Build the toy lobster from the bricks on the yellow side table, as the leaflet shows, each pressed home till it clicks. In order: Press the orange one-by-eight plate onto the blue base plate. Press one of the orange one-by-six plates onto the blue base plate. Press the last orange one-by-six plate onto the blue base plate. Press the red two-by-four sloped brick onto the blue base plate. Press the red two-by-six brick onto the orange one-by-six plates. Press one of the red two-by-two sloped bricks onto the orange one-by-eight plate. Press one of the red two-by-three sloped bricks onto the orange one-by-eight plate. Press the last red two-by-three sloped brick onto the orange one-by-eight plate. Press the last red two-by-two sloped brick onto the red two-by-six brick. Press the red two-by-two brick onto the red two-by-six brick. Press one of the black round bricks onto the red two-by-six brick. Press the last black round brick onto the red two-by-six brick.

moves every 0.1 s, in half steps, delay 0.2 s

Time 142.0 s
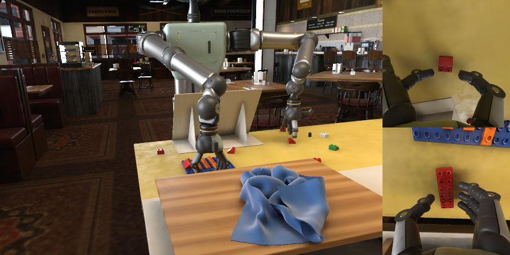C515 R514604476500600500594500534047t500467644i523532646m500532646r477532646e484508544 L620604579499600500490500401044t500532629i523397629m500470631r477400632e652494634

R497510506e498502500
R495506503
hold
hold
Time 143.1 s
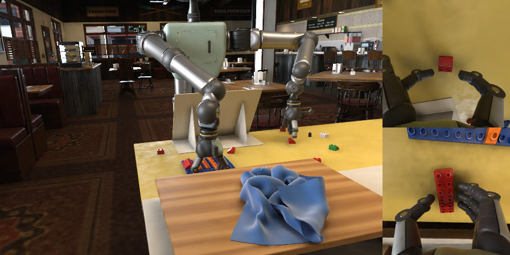C515 R514607476500600500594500534044t500468644i523530646m500530646r477530646e484509544 L620604579499600500490500401044t500532629i523397629m500470631r477400632e652494634

Rt500504500i500496500m500496500r500496500
Rt500504500i500496500m500496500r500496500
Rt500504500i500496500m500496500r500496500
Rt500504500i500496500m500496500r500496500
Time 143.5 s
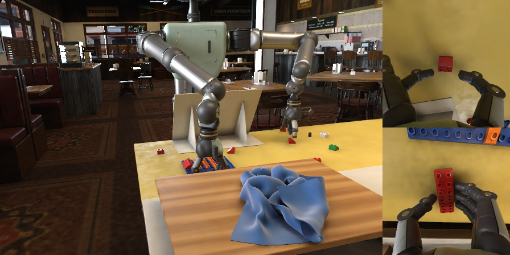C515 R514607476500600500594500534035t500473644i523525646m500525646r477525646e484509544 L620604579499600500490500401044t500532629i523397629m500470631r477400632e652494634

Rt500504500i500496500m500496500r500496500
Rt500499500i500496500m500496500r500496500
Rt500505499i500498500m500498500r500498500
R497498506t500515495i500494498m500494498r500494498
Rt500525490i500490496m500490496r500490496
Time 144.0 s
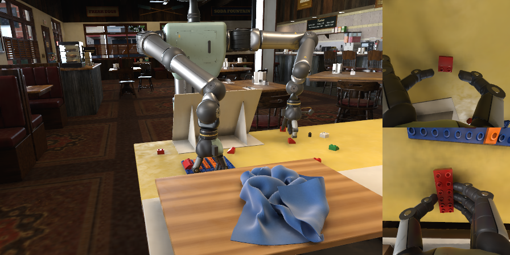C515 R514607476500600500594500534029t500474645i523521647m500521647r477521647e484509544 L620604579499600500490500401044t500532629i523397629m500470631r477400632e652494634

Rt500526489i500488496m500488496r500488496
R497496506t500525489i500486495m500486495r500486495
R497490506
R497484504
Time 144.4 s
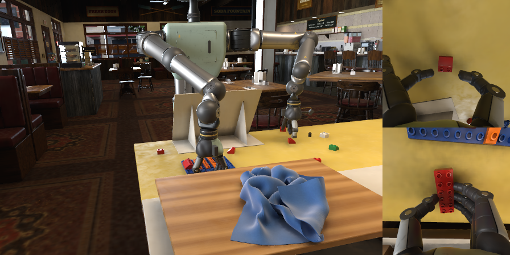C515 R514607476500600500594500534026t500477644i523521646m500521646r477521646e484509544 L620604579499600500490500401044t500532629i523397629m500470631r477400632e652494634

R495480503
R495476505
R495472505
R497472506
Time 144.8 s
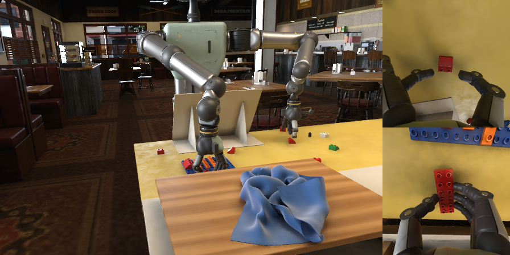C515 R514604476500600500594500534026t500477644i523521646m500521646r477521646e482506542 L620604579499600500490500401044t500532629i523397629m500470631r477400632e652494634

R497474506
R497476504
R495484505
R497488504
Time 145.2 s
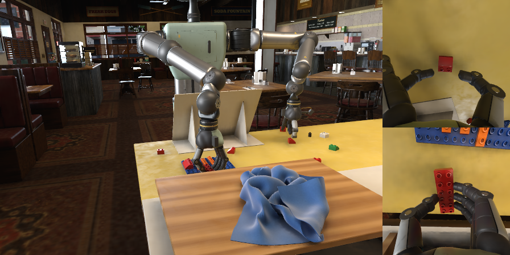C515 R514599476500600500594500534026t500477644i523521646m500521646r477521646e480501541 L620604579499600500490500401044t500532629i523397629m500470631r477400632e652494634

hold
R497496506
hold
hold
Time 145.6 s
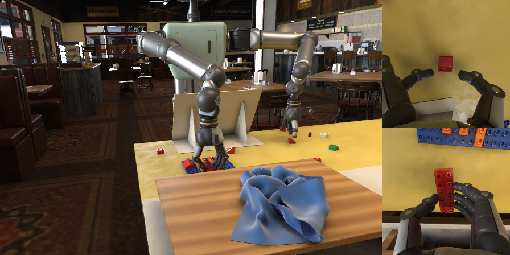C515 R514597476500600500594500534026t500477644i523521646m500521646r477521646e480500540 L620604579499600500490500401044t500532629i523397629m500470631r477400632e652494634

R496494509500494500500
R495490517500488500500
R494490523500480500500
R493494529500472500500
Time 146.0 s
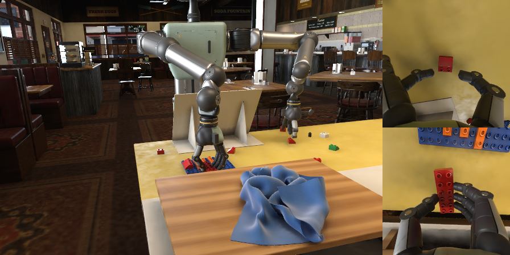C515 R514597478500600500592500539026t500477644i523521646m500521646r477521646e477498539 L620604579499600500490500401044t500532629i523397629m500470631r477400632e652494634

R496498534502468498500
R498498534502468498500
R498498534500470498500
R496496534500470500500
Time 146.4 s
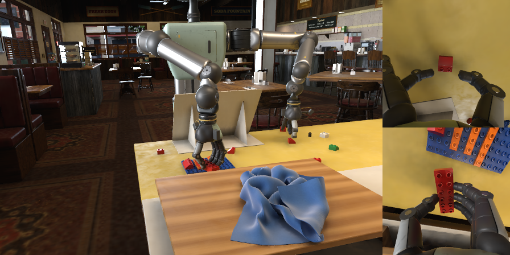C515 R514596484500600501581499558026t500477644i523521646m500521646r477521646e469493536 L619604579499600500490500401044t500532629i523397629m500470631r477400632e652494634

R494496533500470500500
R496498534502468498500
R496496532502468498500e490480498
R494498531500470500500
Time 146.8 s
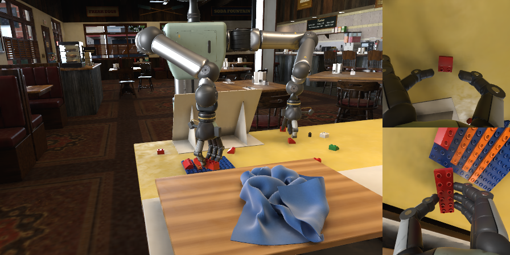C515 R514596491501600501566499575026t500477644i523521646m500521646r477521646e463489535 L620604579499600500490500401044t500532629i523397629m500470631r477400632e652494634

R496496532500470500500
R496496532502468498500
R494498531502470498500
R496498534500470500500
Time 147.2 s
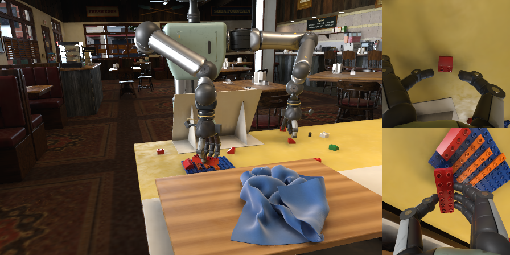C515 R513596497501600502546498589026t500477644i523521646m500521646r477521646e460484534 L620604579499600500490500401044t500532629i523397629m500470631r477400632e652494634

R498498534500468500500e488502498
R498498532500468500500
R496500532500470498500
R498500532500470498500
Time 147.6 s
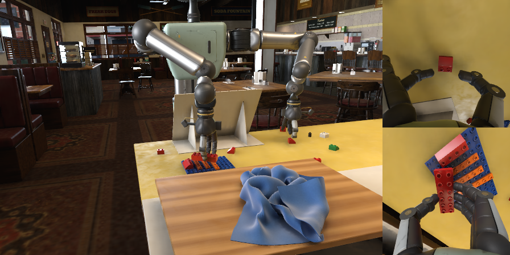C515 R513596504500600502524498597026t500477644i523521646m500521646r477521646e457483534 L620604579499600500490500401044t500532629i523397629m500470631r477400632e652494634

R496498532502470500500
R496498530502468500500
R496498532500468500500
R494500531500470500500
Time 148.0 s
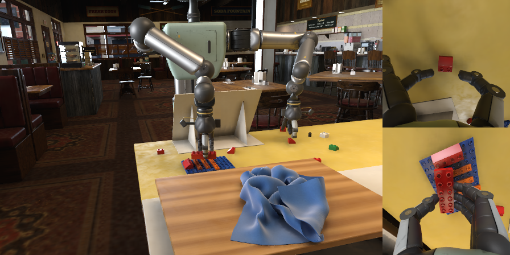C515 R513596510500600503501497600026t500477644i523521646m500521646r477521646e456480534 L620604579499600500490500401044t500532629i523397629m500470631r477400632e652494634

R495500528500474498500
R498504520500478498500
R498510512e500516498
R497516506500496500500
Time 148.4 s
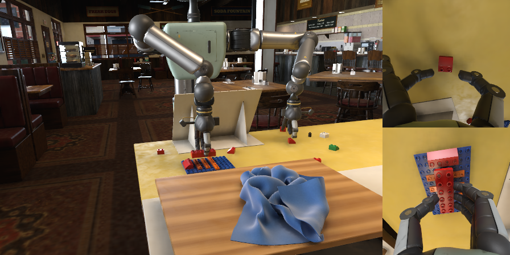C515 R512596516500600503480497598026t500477644i523521646m500521646r477521646e455479534 L619604579499600500490500401044t500532629i523397629m500470631r477400632e652494634

R497512504
hold
hold
hold
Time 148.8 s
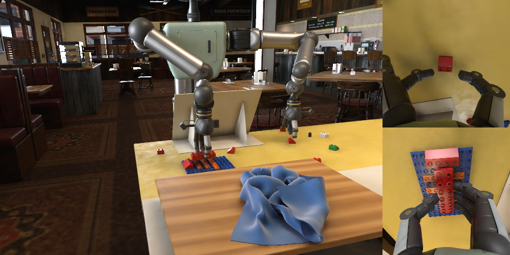C515 R512599517500600503478497598026t500477644i523521646m500521646r477521646e455481534 L620604579499600500490500401044t500532629i523397629m500470631r477400632e651493634

Rt500524490
R498498498
R500498498
R500498500
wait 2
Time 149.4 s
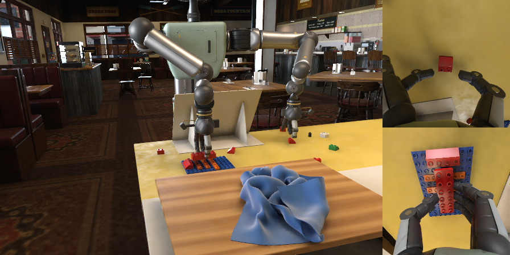C515 R512599516500600503478497598026t500477644i523521646m500521646r477521646e455481534 L620604579499600500490500401044t500532629i523397629m500470631r477400632e652493634

R498502502
R498508502
R498512502
R498514502
R497512504500500502500
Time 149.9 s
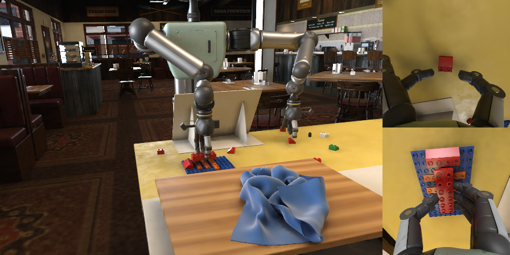C515 R512600516500600503479497598026t500477644i523521646m500521646r477521646e456483534 L620604579499600500490500401044t500532629i523397629m500470631r477400632e652493634

R497506504
R498502502
hold
hold
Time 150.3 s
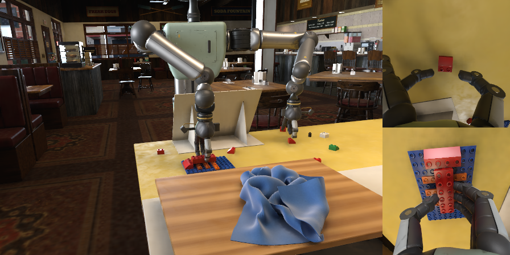C515 R512602516499600503479497598026t500477644i523521646m500521646r477521646e457484534 L620604579499600500490500401044t500532629i523397629m500470631r477400632e652493634

hold
hold
R498498502500502500500
hold
R498500502
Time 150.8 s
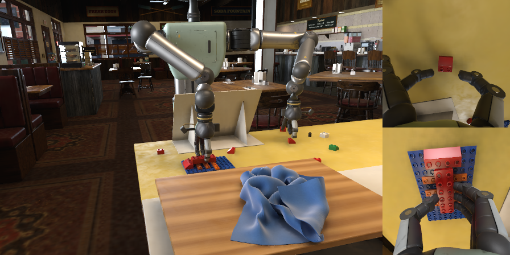C515 R512602516499600503479497598026t500477644i523521646m500521646r477521646e457484534 L620604579499600500490500401044t500532629i523397629m500470631r477400632e652493634

hold
R498502502
hold
R500500502
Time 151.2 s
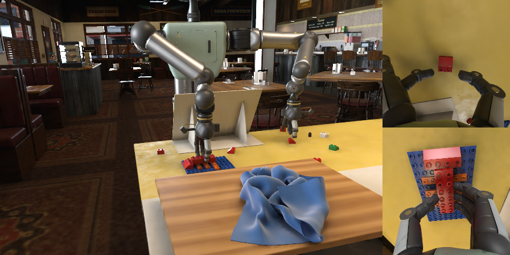C515 R512603516499600503479497598026t500477644i523521646m500521646r477521646e457484534 L620604579499600500490500401044t500532629i523397629m500470631r477400632e652493634

R500500502
hold
R498500502
Rt500523491
R498502502
R498504502
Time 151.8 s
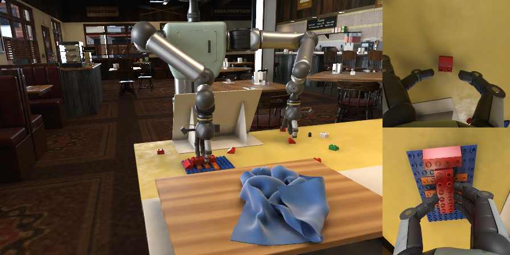C515 R512603516499600503479497598026t500477644i523521646m500521646r477521646e457485534 L620604579499600500490500401044t500532629i523397629m500470631r477400632e652493634

R498498502
hold
hold
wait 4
R498504502
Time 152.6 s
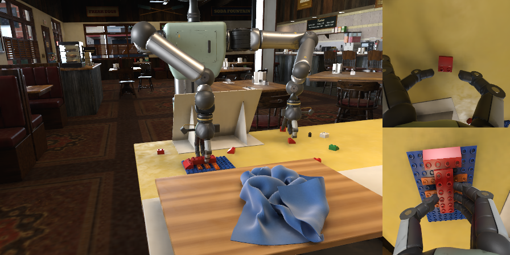C515 R512603516499600503479497598026t500477644i523521646m500521646r477521646e457485534 L620604579499600500490500401044t500532629i523397629m500470631r477400632e651493634

R498510502
R498514502
R498518502
R498520502
R498518502
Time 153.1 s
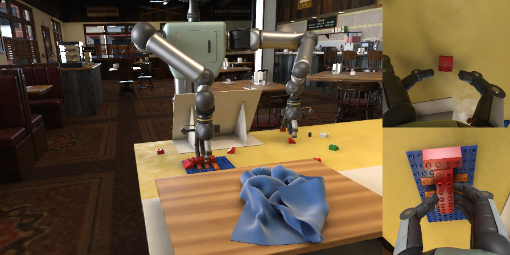C515 R512604516499600503479497598026t500477644i523520646m500520646r477520646e457486534 L619604579499600500490500401044t500532629i523397629m500470631r477400632e651493634

R498520502t500525490i500487496m500487496
hold
R497522504
hold
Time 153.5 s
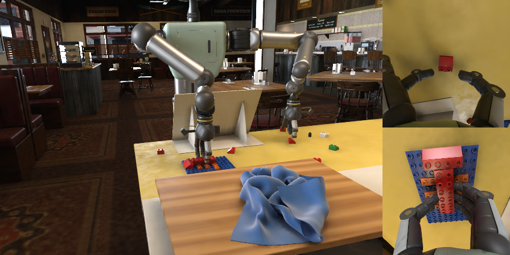C515 R512604516499600502479498598026t500478644i523521646m500521646r477521646e457486534 L619604579499600500490500401044t500532629i523397629m500470631r477400632e651493633

R497524504
hold
R497522504
hold
hold
R497524504
hold
hold
R497522504
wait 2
R497516504t500513495i500492498m500492498r500492498
R497510504t500501500i500499500m500499500r500499500
R497508504t500499500i500501500m500501500r500501500
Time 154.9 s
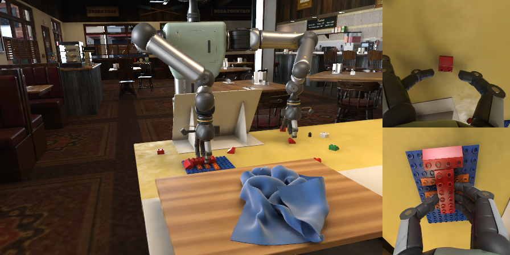C515 R512605516499600502479498598026t500478643i523521646m500521646r477521646e457486534 L619604579499600500490500401044t500532629i523397629m500470631r477400632e651493633

R497506504
Rt500499500i500501500m500501500r500501500
R497502504t500498500
R497500504t500495501i500504500m500504500r500504500
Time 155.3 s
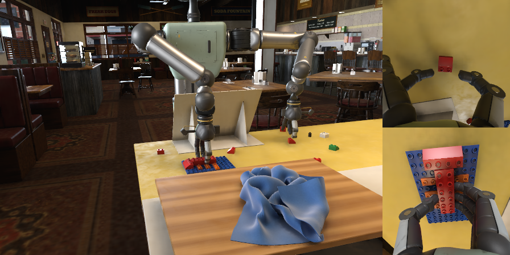C515 R512605516499600503479497598029t500477643i523524646m500523646r477524646e457486534 L620604579499600500490500401044t500532629i523397629m500470631r477400632e652493634

R497494504t500491501i500507500m500508500r500507500
R497484504t500489502i500506500m500506500r500506500
R497472504t500493501
R497464504t500497501
R500464502
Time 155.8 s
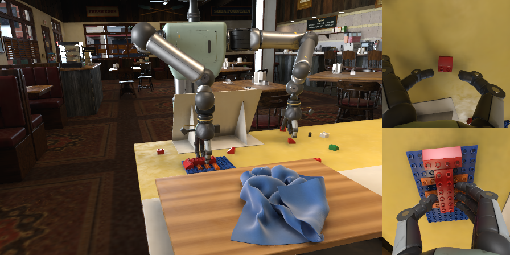C515 R512602516499600503479497598043t500469644i523529646m500530646r477529646e456484534 L620604579499600500490500401044t500532629i523397629m500470631r477400632e652493634

R498476502t500501500
hold
hold
hold
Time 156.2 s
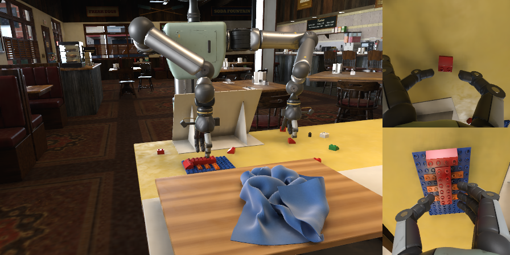C515 R512596517499600503479497598045t500467645i523530646m500530646r477530646e455481534 L620604579499600500490500401044t500532629i523397629m500470631r477400632e652493634

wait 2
R500500502
hold
R498500502
hold
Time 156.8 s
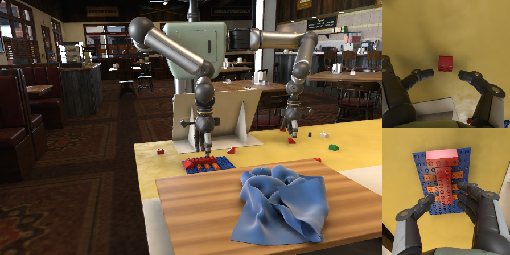C515 R512597516499600503479497598045t500468645i523530646m500530646r477530646e455481534 L620604579499600500490500401044t500532629i523397629m500470631r477400632e651493634

hold
Ri500501500m500501500r500501500
Rt500494502i500512502m500507502r500511502
Rt500480505i500534502m500521504r500530503
Rt500465502i500554494m500533502r500555493
Rt500465500i500561481m500536499r500555486
Rt500471496i500541483m500526497r500544481
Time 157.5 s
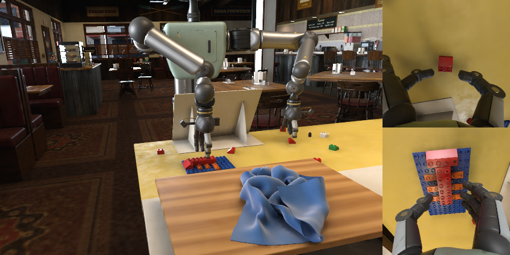C515 R512597516499600503479497598077t500453649i523559649m500548650r477557649e455481534 L620604579499600500490500401044t500532629i523397629m500470631r477400632e651493634

Rt500482496i500519489m500514497r500520489
Ri500508493r500510493
Rt500496498m500502499r500506495
R496498501t500501499m500499499
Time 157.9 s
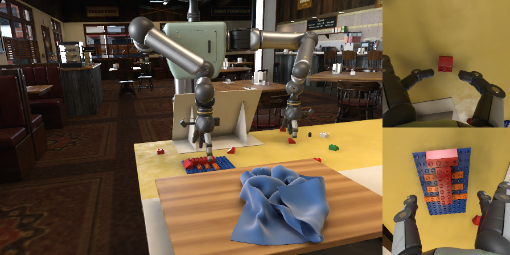C515 R512597516499600503479497598126t500425646i523599633m500573647r477598633e455481534 L620604579499600500490500401044t500532629i523397629m500470631r477400632e651493634

R486490499500494498500t500505500m500495500
R474480497498486498500t500508500m500492500
R458472494498480500500t500510500m500490500
R447466492498476500500t500511500m500490500
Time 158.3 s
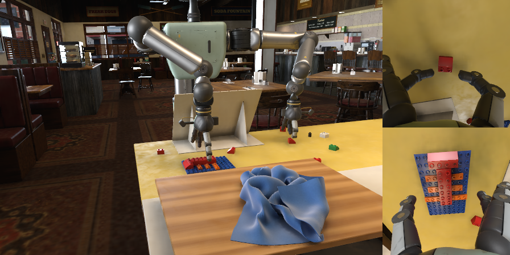C515 R510595516500600503475497597122t500429645i523599633m500569647r477602629e452479534 L620604579499600500490500401044t500532629i523397629m500470631r477400632e652493634

R442466493500474498500t500509499m500489499e446478504
R440472495500474498500t500507499m500489499
R437482498498476500500t500506500m500489500
R436488502498476500500t500506500m500490500e448488509
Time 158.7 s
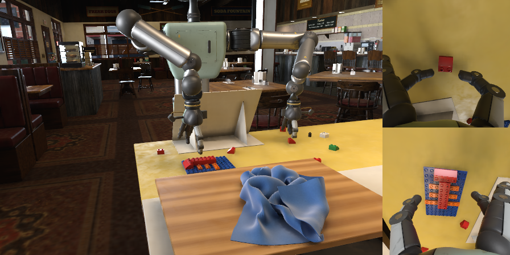C515 R498588514500600502457498590097t500440645i523599633m500555647r477602629e441473535 L619604579499600500490500401044t500532629i523397629m500470631r477400632e652494634

R434494506500476500500t500507500m500489497e435506508
R431496508500476500500t500508500m500488492
R433500508500478500500t500509500m500488488e439508513
R436500506498478500500t500509498m500489487e434518516
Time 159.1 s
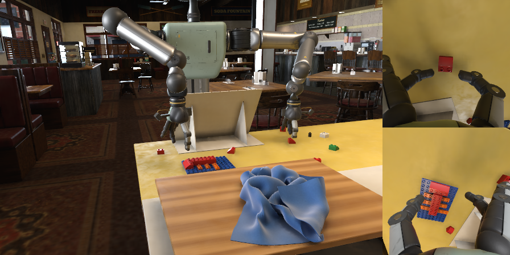C515 R484587515500600501441499581077t500446645i523599633m500542644r477602629e427472538 L619604579499600500490500401044t500532629i523397629m500470631r477400632e651493634

R441502509498476500500t500509495m500496493
R447502512498476500500t500509492m500497495
R456504518500474500500t500509490m500498498e459508515
R463506526500472500500t500509487e459518515
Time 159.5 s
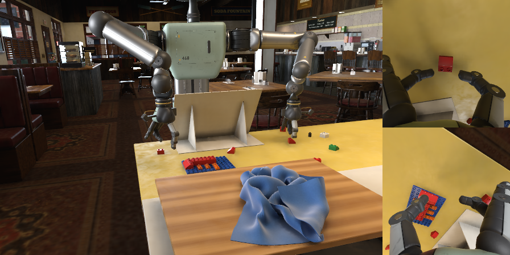C515 R471587517501600500428501569058t500457642i523599633m500532632r477602629e414473542 L619604579499600500490500401044t500532629i523397629m500470631r477400632e651494634

R472506531500472500500t500509493m500498499
R475508534500470500500t500506500i500502498m500489496r500497503e469518513
R477506534500470500500t500498501i500504496m500501500r500501500e467524514
R479506537500470500500t500499498i500504496m500502501
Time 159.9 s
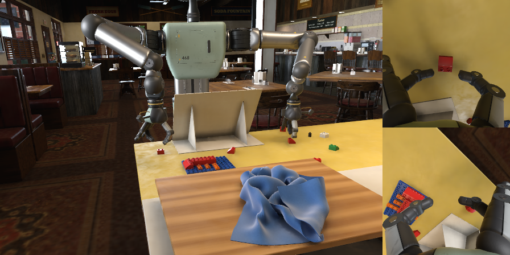C515 R465589523501600500414501551043t500468631i523599633m500528630r477602629e406477545 L619604579499600500490500401044t500532629i523397629m500470631r477400632e651493634

R481508537500470500500t500500497i500503498r500501499
R481508537500472500500e477516512
R481508535500472500500t500501499i500503497e473524515
R479508535500470500500i500503497r500502498
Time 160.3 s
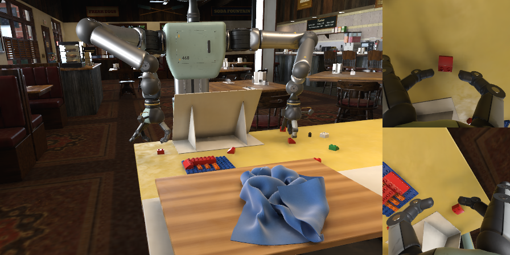C515 R461591531501600500405501531045t500467630i523599632m500530631r477601631e400480548 L619604579499600500490500401044t500532629i523397629m500470631r477400632e652493634

R479506537500470500500
R481504537500470500500
R484508540502472500500
R490512543500474500500e486520510
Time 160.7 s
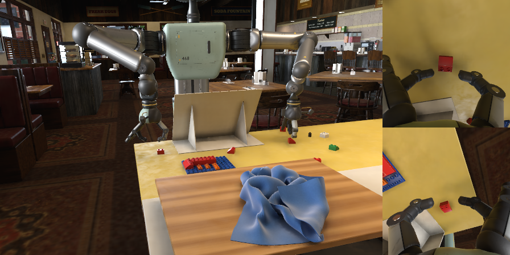C515 R457592538501600500400501508045t500468629i523602629m500530631r477601631e395482552 L619604579499600500490500401044t500532629i523397629m500470631r477400632e652494634

R499516549500480500500e489534506
R508518554500486500500
R516520556500488500500
R518522556500488500500
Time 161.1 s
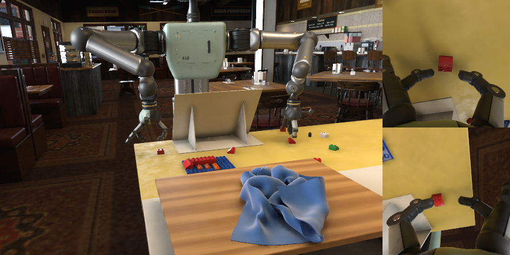C515 R456595548500600500400500492045t500468629i523602629m500530631r477601631e393487553 L619604579499600500490500401044t500532629i523397629m500470631r477400632e651493634

R519522548500490500500
R517520540500492500500
R514518525
R512516514
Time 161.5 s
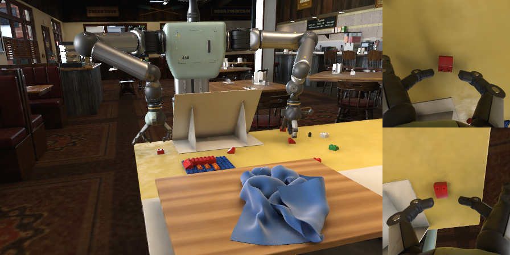C515 R461600559500600500401500485045t500468629i523602629m500530631r477601631e397492549 L620604579499600500490500401044t500532629i523397629m500470631r477400632e651493634

hold
R500502502
hold
hold
